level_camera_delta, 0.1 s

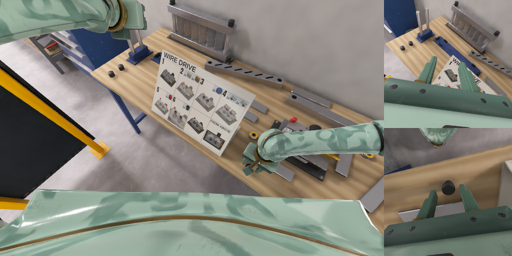R 238 616 180, 0 100 0, -80 0 60, 47. L -162 230 468, 2 57 82, 100 0 -3, 46. Base. Camera 660, 0 87 50, 100 0 0

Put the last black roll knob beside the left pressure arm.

R499517500500500500500 L500500500 B500500500
